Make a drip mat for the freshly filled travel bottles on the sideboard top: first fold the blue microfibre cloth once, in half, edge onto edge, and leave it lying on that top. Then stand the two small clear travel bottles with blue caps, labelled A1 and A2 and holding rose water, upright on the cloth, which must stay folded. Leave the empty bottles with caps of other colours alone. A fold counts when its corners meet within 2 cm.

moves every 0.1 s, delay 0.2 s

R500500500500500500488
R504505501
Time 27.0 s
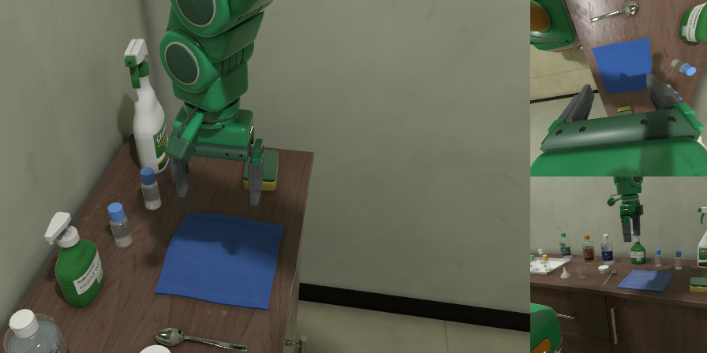C540 R484620386499600500401499517094e529512354

R511514503500500500469
R518523506
R524532508500500500468
R528537508
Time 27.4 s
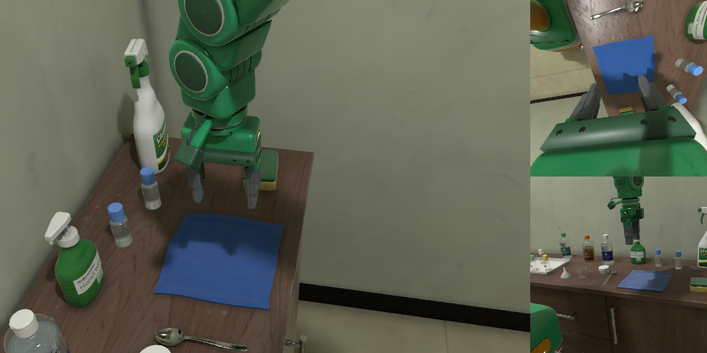C540 R487624387499600500401499517061e530513355

R527537509500501499475
R525538507
R519537506
R515538504
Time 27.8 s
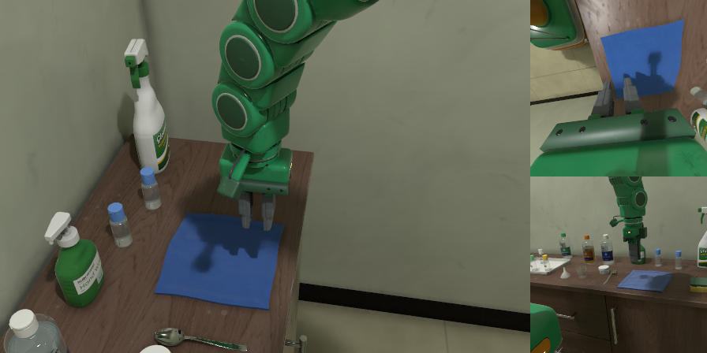C540 R498641390500600500402500518021e532520362

R511538503
R505532502
R501523501
R500513500
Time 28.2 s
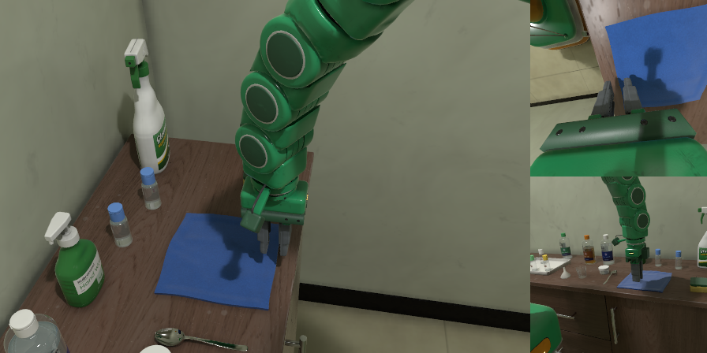C540 R504658392500600500402501518021e531530369

R500504500
hold
hold
hold
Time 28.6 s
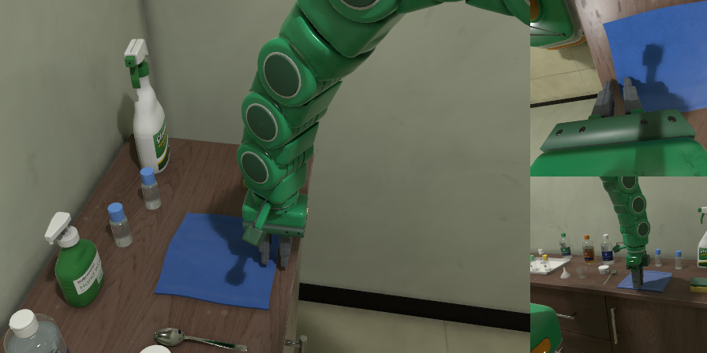C540 R504663392500600500402500518021e528535371

R499501500
R499503500
R499504500
R499505500
R499505500
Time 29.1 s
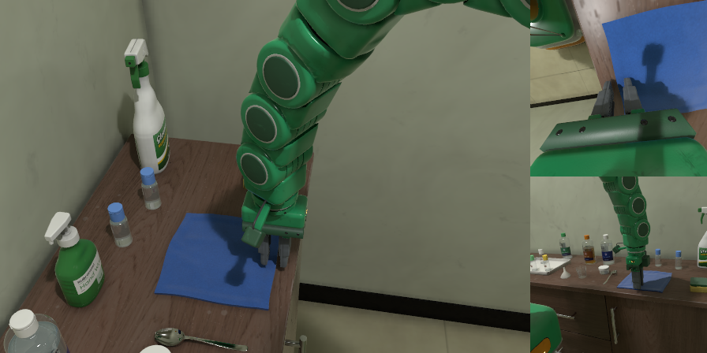C540 R504664392500600500402500518021e528536371

R500505500
R500506500
R500506500
R501506499
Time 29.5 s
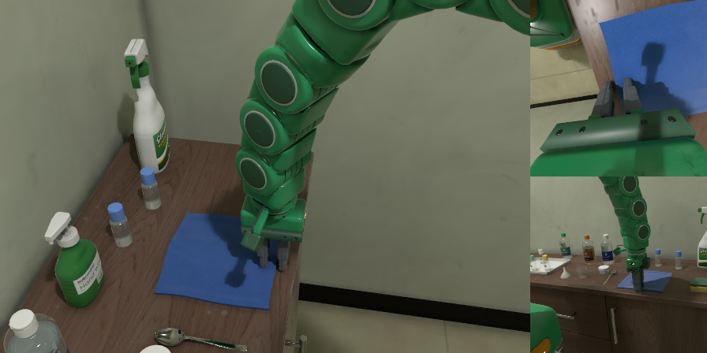C540 R504666392500600500402500518021e527537371

R500500500
hold
hold
hold
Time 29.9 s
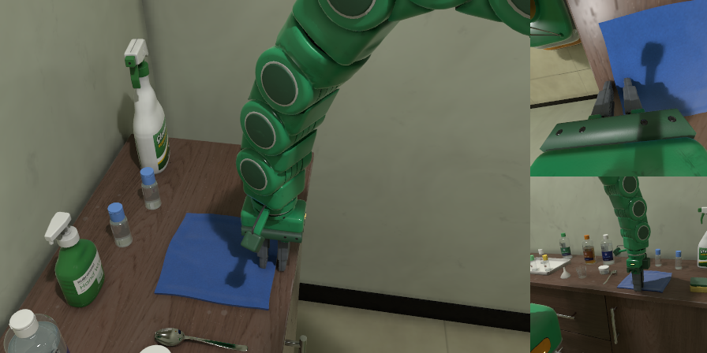C540 R503666392500600500402500518021e527538372

hold
hold
R501502499
R501503499500500500479
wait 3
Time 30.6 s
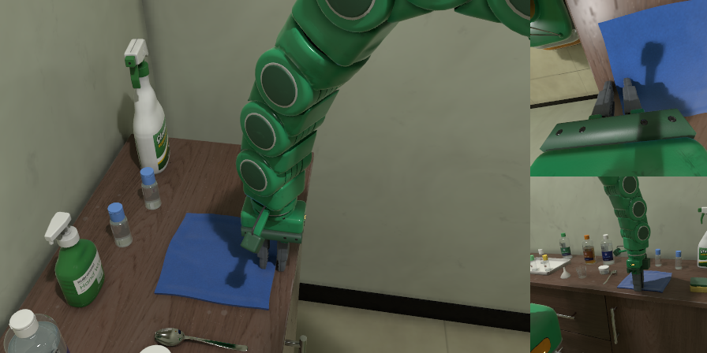C540 R503666392500600500402500518013e527538372

hold
hold
R497495500
R493486501
R486483502
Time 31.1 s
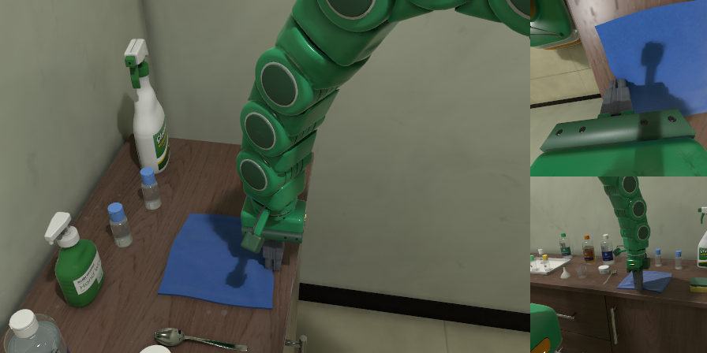C540 R503666392500600500402500518003e527538371

R479482504
R474487505
R470494505
R466499506
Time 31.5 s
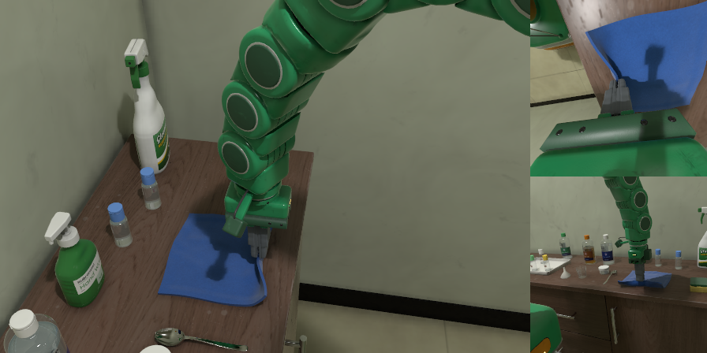C540 R496658393501600500402500518002e525534369

R467501505
R467501505
R466500506
R469504505
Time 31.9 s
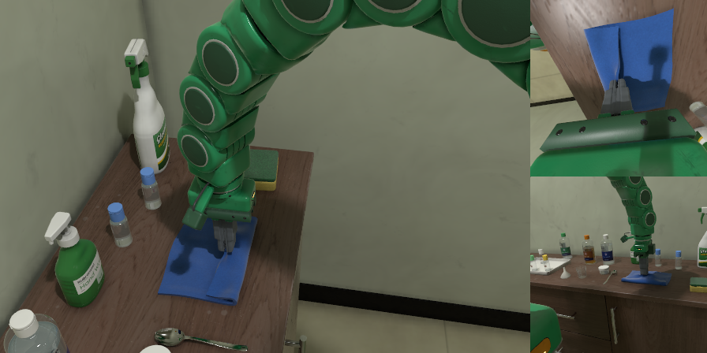C540 R482658396501600500402501518002e516537369

R472506505
R475508504
R477509504
R482509503
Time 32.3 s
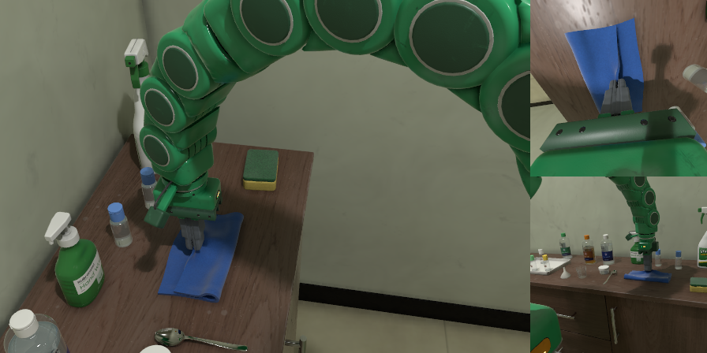C540 R469660398501600500402501518002e507542370

R488508502
R493504502500499501500
hold
hold
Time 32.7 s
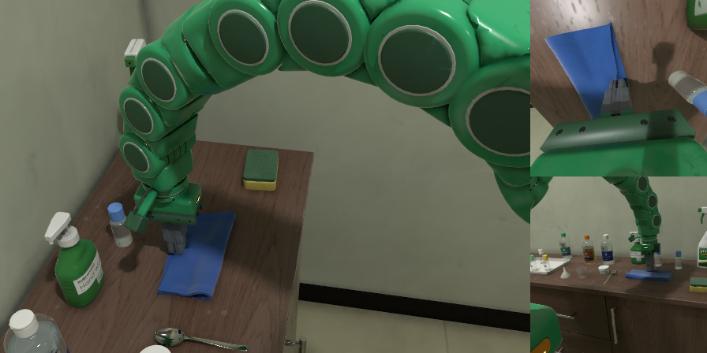C540 R462663399501600500402501518002e502548371

hold
R500499500500500500522
hold
R500500500
hold
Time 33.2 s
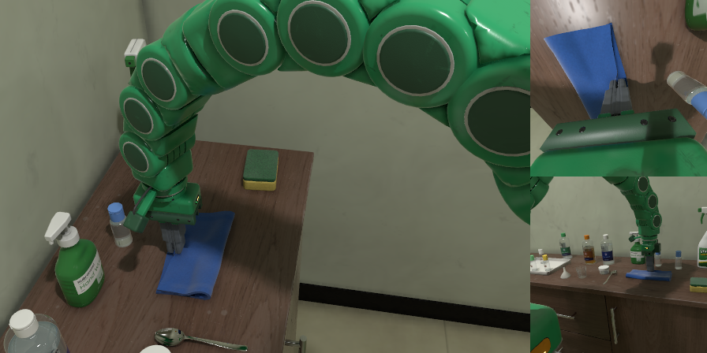C540 R462663399500600500401500517005e502548371

R499495500500500500515
R497486501
R494477505500500500508
R493471511500499500500
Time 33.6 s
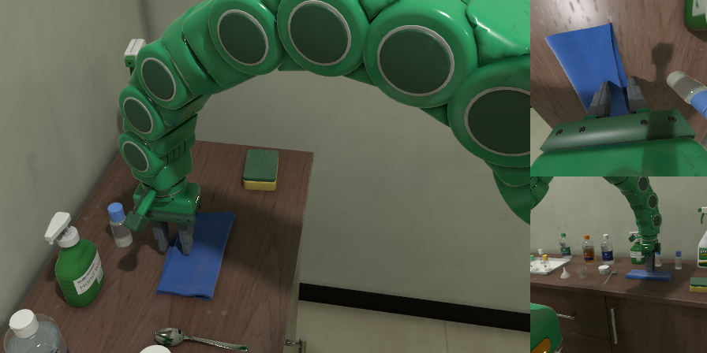C540 R462663399500600500401500517039e502548371

R492468517500499500508
R490466524500498500500
R486470530500497500500
R483480535500497500500
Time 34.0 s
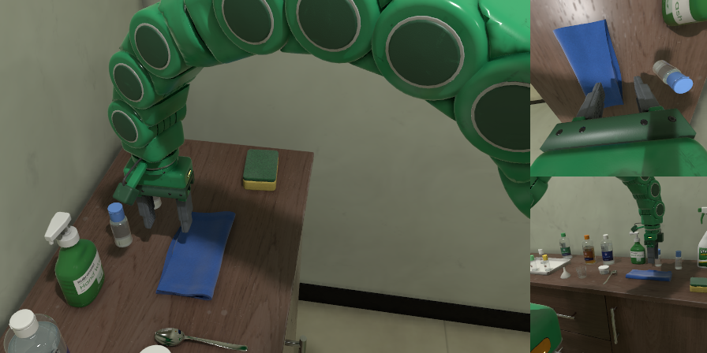C540 R459651404500600500401500516055e503542372

R480491539500497500500
R479499540500497500500
R482503534500497501500
R488504523
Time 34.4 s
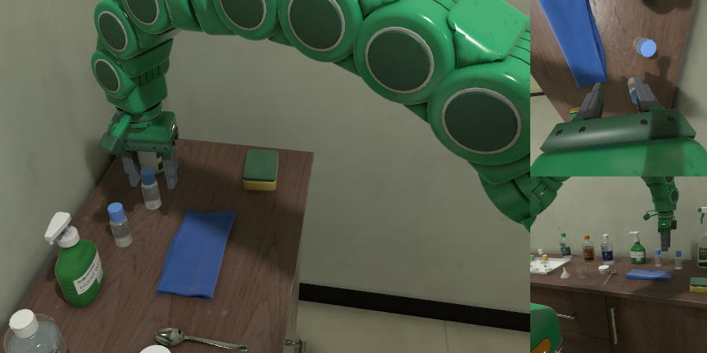C540 R452641419501600500401501512055e501545382

R493504513501499501500
hold
R499500502
R500499501500500500500
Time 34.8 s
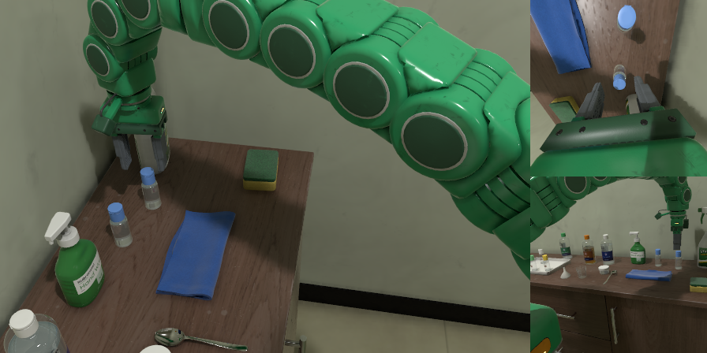C540 R446642429500600500400500509055e498555390

R500500500
hold
R500506501
R502518502
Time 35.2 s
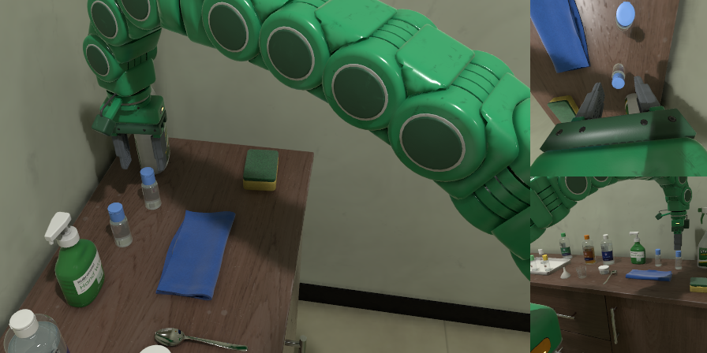C540 R446642430500600500400500509055e498555391

R503528502
R502532500
R501529500
R500522500
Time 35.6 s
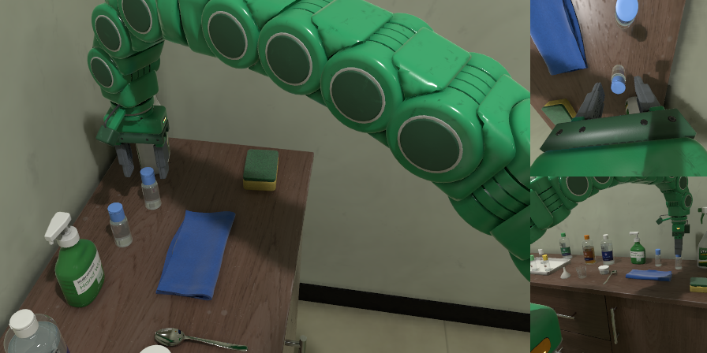C540 R447649431500600500400500509055e497559392

R500513500
hold
hold
R500499500500500500470
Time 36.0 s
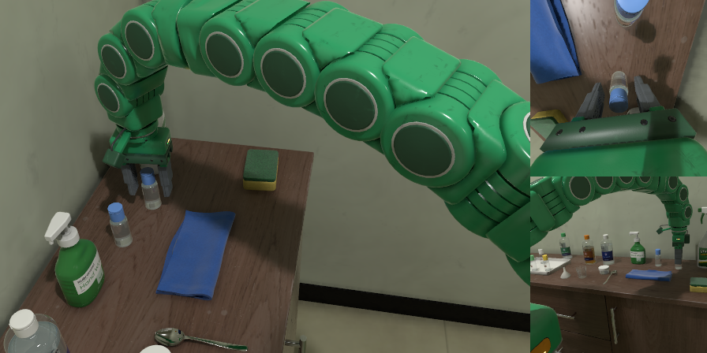C540 R447659431500600500400500509055e496564393

hold
hold
hold
hold
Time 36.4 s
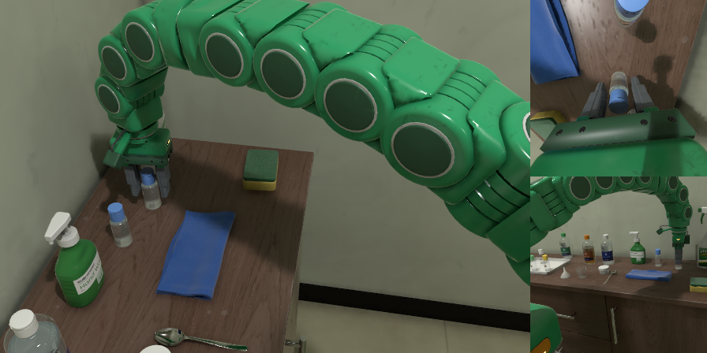C540 R447659431500600500400500509037e496564393

hold
R500500500500500500493
R500500500500500500504
hold
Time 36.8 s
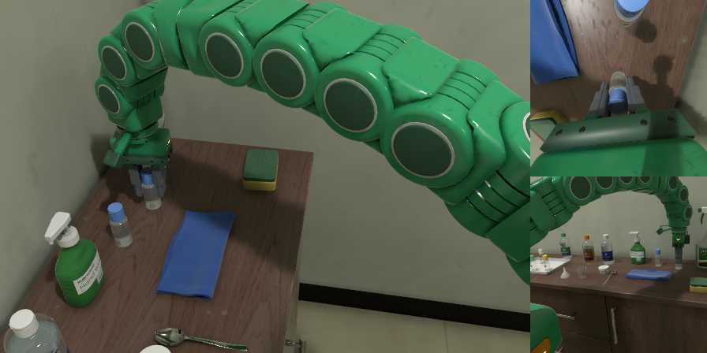C540 R447659431500600500400500509029e496564393

hold
hold
hold
R501488499
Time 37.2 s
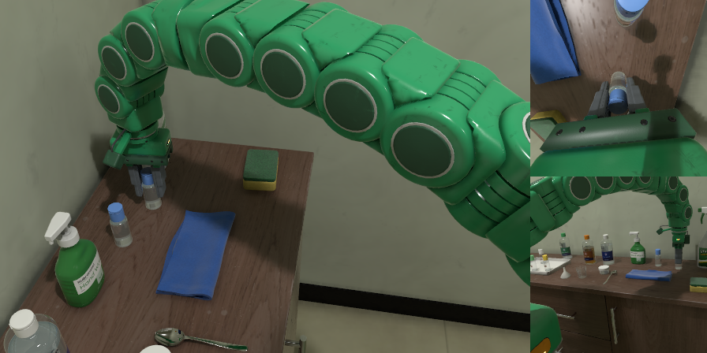C540 R447659431500600500400500509029e496564393

R504476496
R513476488
R523482479
R530488473
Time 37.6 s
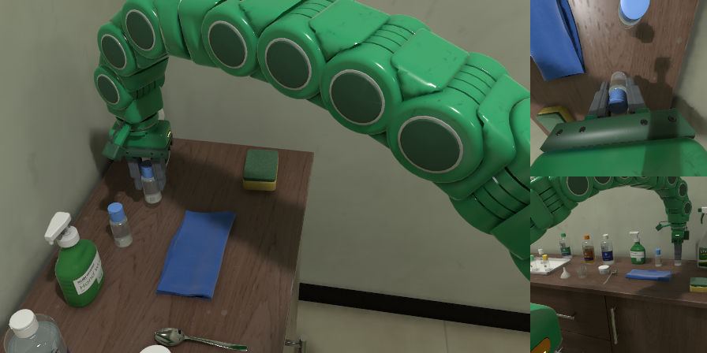C540 R448653429500600500400500509029e497560392

R535494469
R535499469
R533502471
R525509477
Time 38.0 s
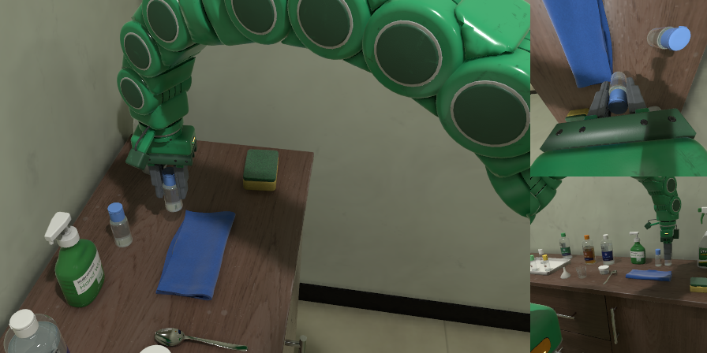C540 R461650417499600500400499509029e505546383

R514516486
R507520493
R502513498
R500505500
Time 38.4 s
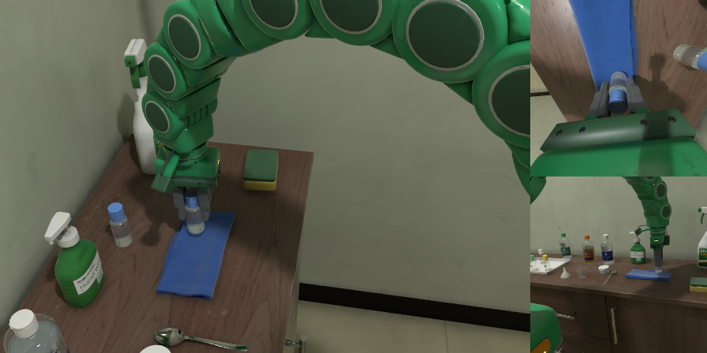C540 R470655409500600500400500509029e509541376

hold
R500500500
hold
hold
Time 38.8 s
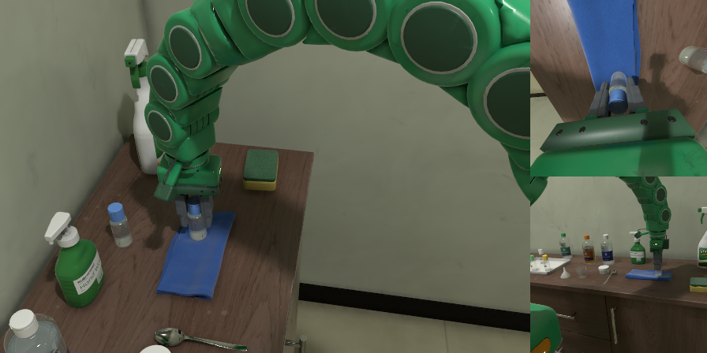C540 R470657409500600500400500509029e509544377

R500500500500500500523
hold
hold
hold
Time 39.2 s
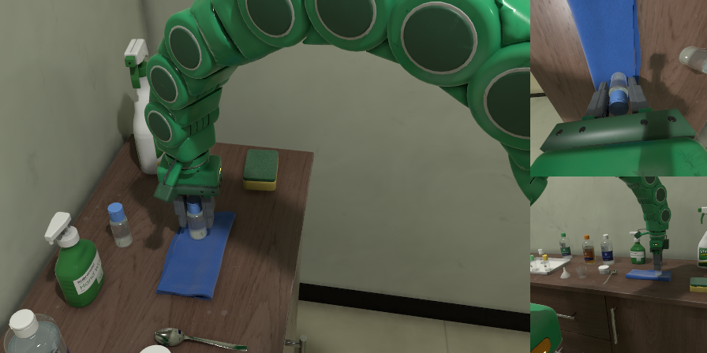C540 R470657409500600500400500509042e509544377

R500493500
R500480500
R499467500500500500503
R498457500500500500500
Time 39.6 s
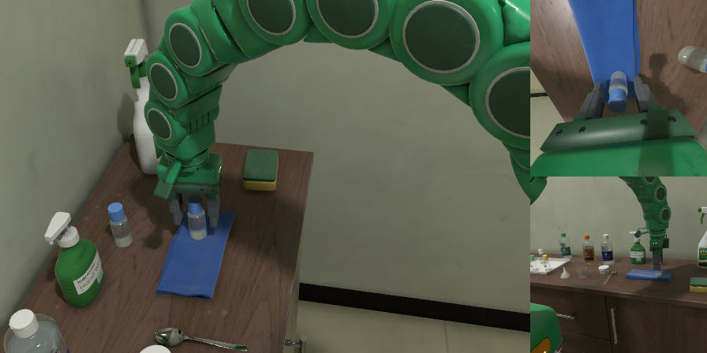C540 R470655409500600500400500509052e509543377

R491462499500497500503
R480477498500492500500
R468492497500487499500
R458502497500483500500
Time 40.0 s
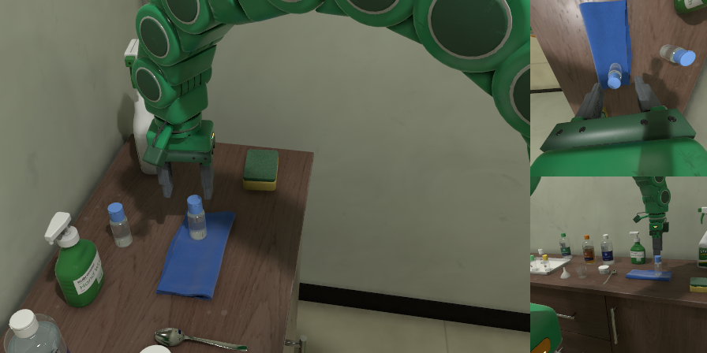C540 R467639409500600500400500505056e512534373

R455509495499482500500
R452509496500481501500
R458509496500483501500
R468507497500488501500
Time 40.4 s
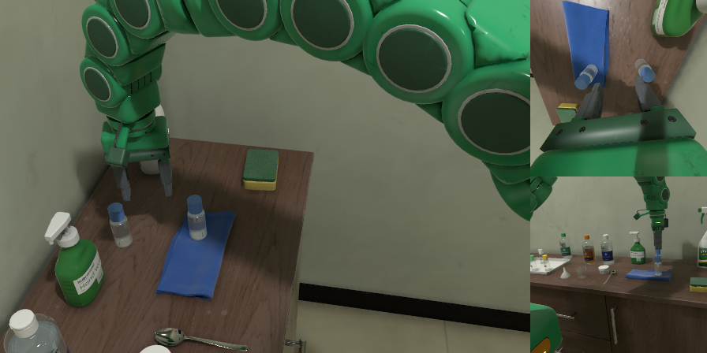C540 R449640408501600500402501481056e502540374

R482506498500493500500
hold
R499501500500499501500
hold
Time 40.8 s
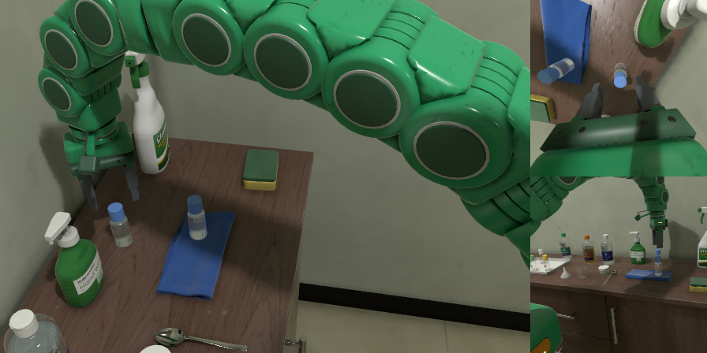C540 R438642406501600500406501466056e492550375

hold
R499512500
R499525500
R500532500
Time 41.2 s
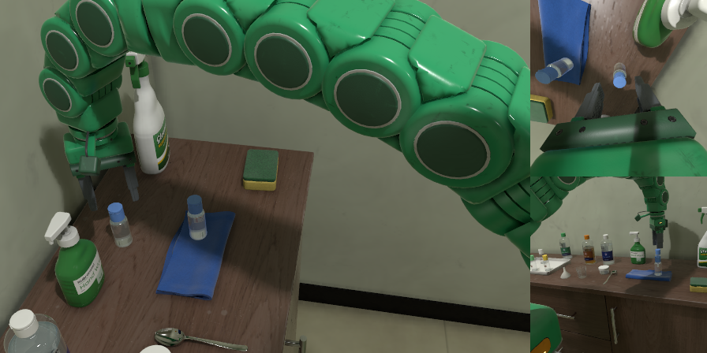C540 R438643407500600500406500465056e493550375

R500531500
R499525500
R499517500
R499508500
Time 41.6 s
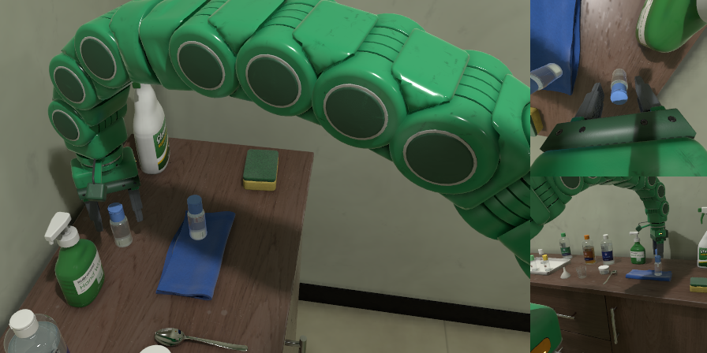C540 R437656407501600500406501466056e490557376

hold
R500499500500500500468
hold
hold
